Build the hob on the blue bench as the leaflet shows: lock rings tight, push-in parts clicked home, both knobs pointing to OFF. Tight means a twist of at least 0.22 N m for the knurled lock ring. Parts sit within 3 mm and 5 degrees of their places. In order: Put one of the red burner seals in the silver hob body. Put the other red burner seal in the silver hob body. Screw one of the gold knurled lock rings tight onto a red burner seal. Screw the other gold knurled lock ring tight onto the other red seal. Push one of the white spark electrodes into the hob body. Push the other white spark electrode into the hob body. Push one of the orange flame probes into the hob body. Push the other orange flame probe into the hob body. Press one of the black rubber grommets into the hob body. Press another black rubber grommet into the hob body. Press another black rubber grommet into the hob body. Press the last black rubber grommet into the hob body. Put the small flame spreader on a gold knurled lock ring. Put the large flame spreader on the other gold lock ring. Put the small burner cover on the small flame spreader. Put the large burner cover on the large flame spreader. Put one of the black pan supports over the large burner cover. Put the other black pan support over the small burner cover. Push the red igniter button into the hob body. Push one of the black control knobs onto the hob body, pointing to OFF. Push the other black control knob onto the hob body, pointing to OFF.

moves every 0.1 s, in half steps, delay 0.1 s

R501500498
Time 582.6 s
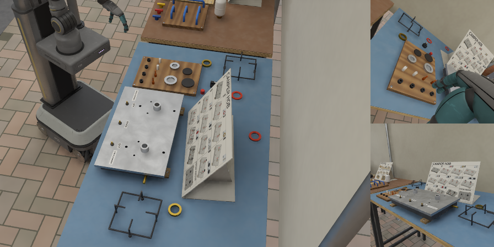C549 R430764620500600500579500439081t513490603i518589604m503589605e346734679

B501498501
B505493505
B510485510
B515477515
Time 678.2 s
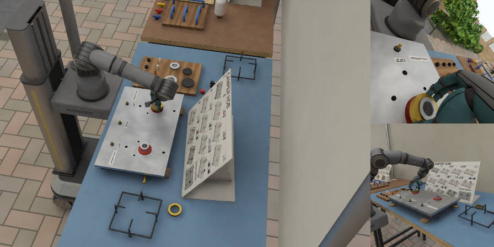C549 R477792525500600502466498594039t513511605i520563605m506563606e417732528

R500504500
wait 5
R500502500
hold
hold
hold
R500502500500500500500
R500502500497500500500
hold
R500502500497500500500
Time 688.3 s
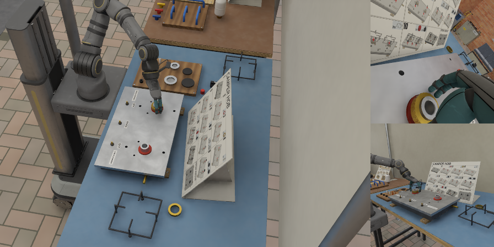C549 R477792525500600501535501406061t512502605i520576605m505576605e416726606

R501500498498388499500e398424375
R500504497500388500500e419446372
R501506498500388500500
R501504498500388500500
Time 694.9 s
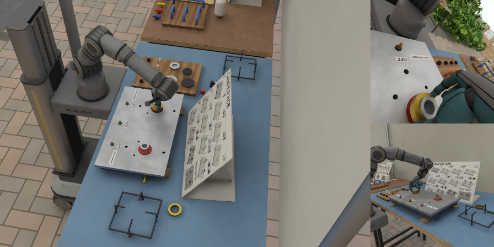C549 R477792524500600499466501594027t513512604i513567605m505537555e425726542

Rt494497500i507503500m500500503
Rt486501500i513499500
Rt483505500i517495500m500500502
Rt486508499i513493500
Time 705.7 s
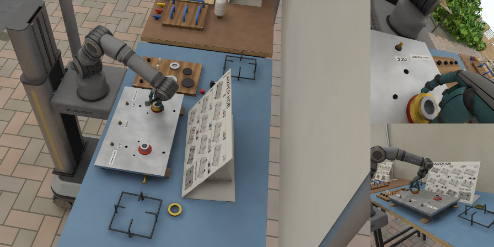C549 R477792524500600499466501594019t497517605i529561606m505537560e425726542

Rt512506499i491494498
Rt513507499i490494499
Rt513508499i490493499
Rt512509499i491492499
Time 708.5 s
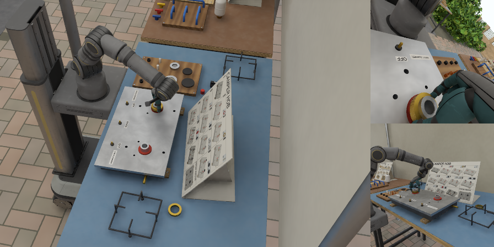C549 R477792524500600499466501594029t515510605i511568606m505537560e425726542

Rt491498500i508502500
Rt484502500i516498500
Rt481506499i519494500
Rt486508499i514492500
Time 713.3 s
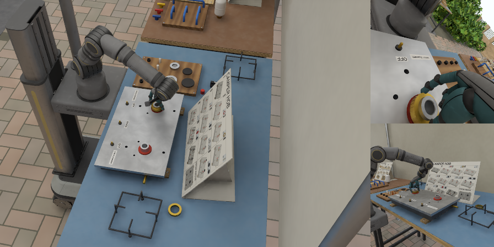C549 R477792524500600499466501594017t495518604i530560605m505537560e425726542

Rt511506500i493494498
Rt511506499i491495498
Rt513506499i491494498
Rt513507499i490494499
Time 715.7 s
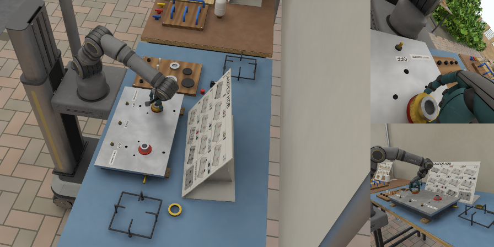C549 R477793524500600499466501594025t505513605i520565605m505537560e425726542

Rt512509499i491492499
Rt510510499
Rt506500500i496500500
Rt503497500i498503500
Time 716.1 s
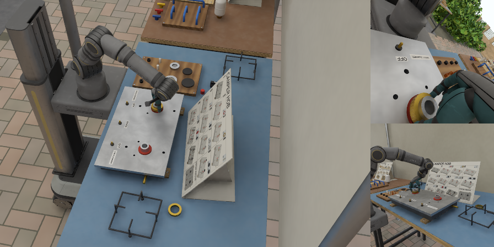C549 R477793524500600499466501594027t514512605i512567605m505537560e425726542

Rt501496500i498504500
Rt496497500i503503500
Rt488500500i511501500
Rt482504500i518496500
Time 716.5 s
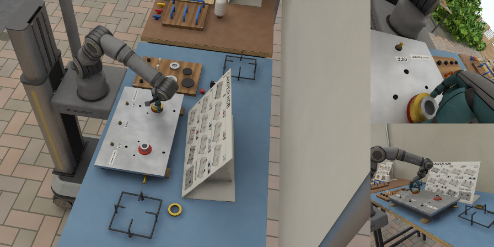C549 R477792524500600499466501594033t510508605i515570605m505537560e425726542

Rt482507499i518493500
Rt490509499i511492500
Rt499511500i502491499
Rt505512501i495489499
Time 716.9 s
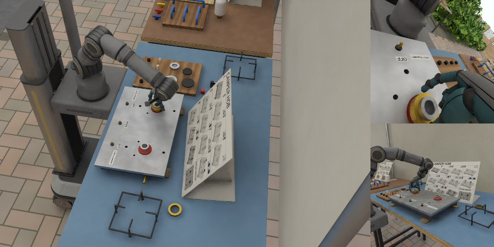C549 R477792524500600499466501594020t494517604i532562605m505537560e425726542

Rt507511500i494489498
R500500500t508507501i494493499
Rt509506501i494494499
Rt511506500i493494499
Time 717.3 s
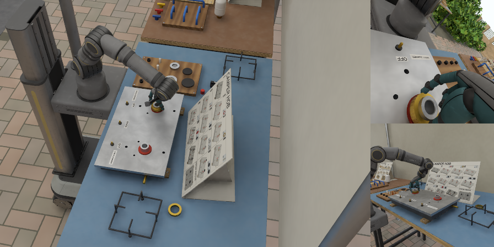C549 R477793524500600499466501594019t496517605i529560605m505537560e425726542

Rt512506499i492495498
Rt513507499i491494498
Rt513507499i490494499
Rt512509499i490493499
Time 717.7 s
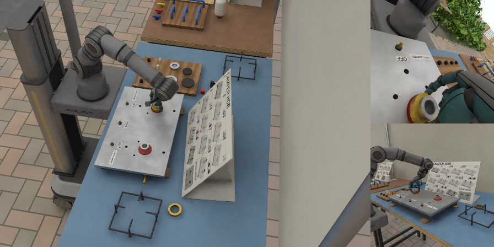C549 R477793524500600499466501594025t506513605i520564605m505537560e425726542

Rt510510499i492491499
Rt508510499
Rt503498500i497502500
Rt502495499i499505500
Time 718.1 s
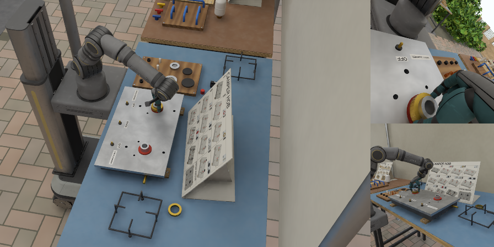C549 R477793524500600499466501594028t514511605i511567605m505537560e425726542

Rt499496499i502505500
Rt492498500i509502500
Rt484502500i516498500
Rt480506500i518494500
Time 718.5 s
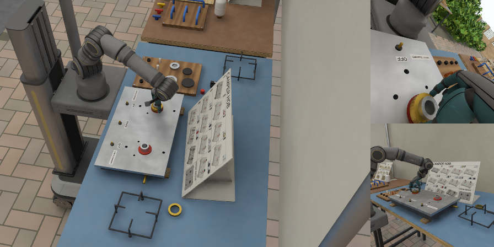C549 R477793524500600499466501594032t507508605i520570606m505537560e425726542

Rt485508499i513492500
Rt495510500i505491500
Rt503512501i497489499
Rt507512501i494489498
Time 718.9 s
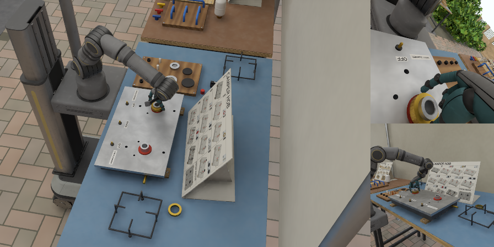C549 R477793524500600499466501594018t494518605i531560606m505537560e425726542

Rt508508501i494492498
Rt509507501i494493499
Rt510506500i493494498
Rt511506500i492494499
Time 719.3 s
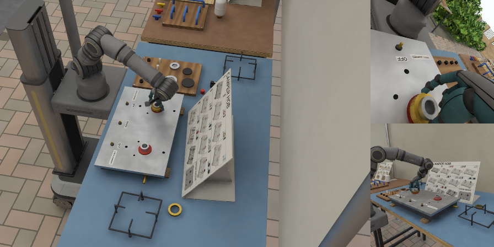C549 R477793524500600499466501594019t497517605i528561606m505537560e425726542

Rt513506499i491494498
Rt513507499i490493499
Rt513508498i491492498
Rt512510499i492491499
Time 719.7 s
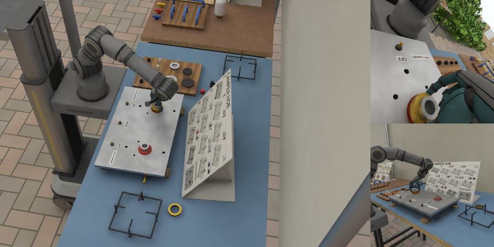C549 R477793524500600499466501594026t507512605i518565606m505537560e425726542

hold
Rt505500500i496501500
Rt503497500i498504500
Rt501496500i499504500
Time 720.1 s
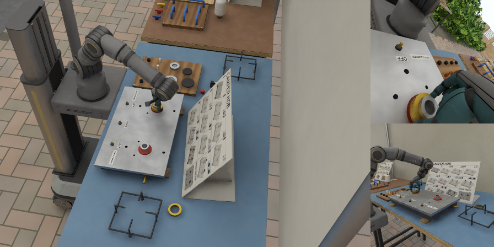C549 R477793524500600499466501594029t515511605i511568606m505537560e425726542

Rt495497500i505503500
Rt486500500i513500500
Rt481505500i519495500
Rt483508499i517493500
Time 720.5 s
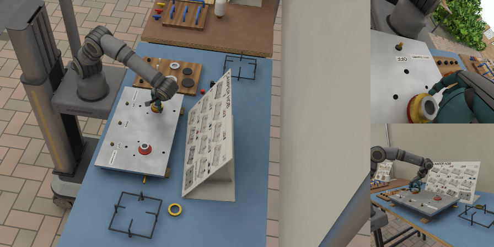C549 R477793524500600499466501594031t503509605i523569606m505537560e425726542

Rt491509499i508492499
Rt500511500i499490499
Rt506512501i495488499
Rt509508501i495491499
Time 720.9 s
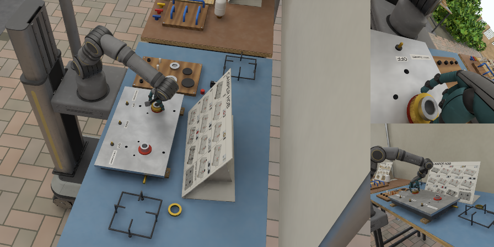C549 R477793524500600499466501594017t495518604i530560605m505537560e425726542

Ri495493499
Rt509506500i493494498
Rt510506500i492494498
Rt512506499i491495498
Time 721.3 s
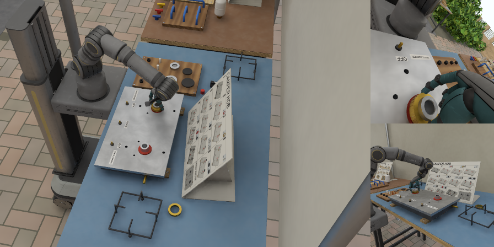C549 R477793524500600499466501594020t498516605i527561605m505537560e425726542

Rt513507499i491494498
Rt513508499i491493499
Rt512509499i491492499
Rt510510499i493491499
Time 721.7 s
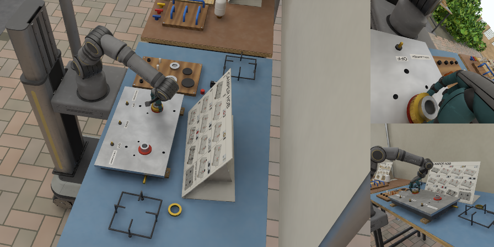C549 R477793524500600499466501594026t511513605i515566605m505537560e425726542

Rt506500500i495500500
R500500500t503497500i497503500
Rt502495499i499505500
Rt498497500i503504500
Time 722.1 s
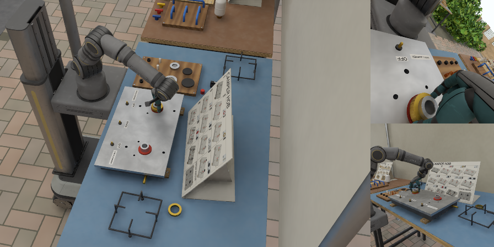C549 R477793524500600499466501594030t515510605i511569605m505537560e425726542

Rt490499500i510501500
Rt483503500i517497500
Rt481507499i518493500
Rt487508499i512492500
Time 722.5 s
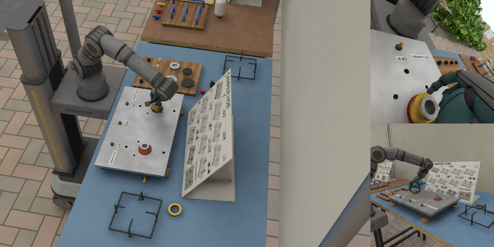C549 R477793524500600499466501594027t496512605i530566606m505537560e425726542

Rt497510500i503491500
Rt504512501i496489499
Rt507512500i494489498
Rt509508501i495492499
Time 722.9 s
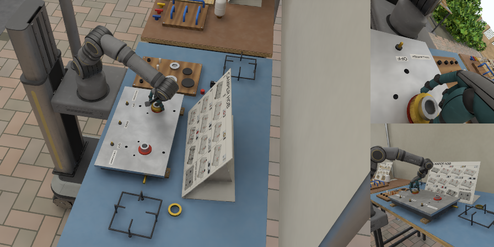C549 R477793524500600499467501594017t495518605i530560605m505537560e425726542

Rt509507501i494493499
Rt510506500i493494498
Rt511506500i491494498
Rt513506499i491494498
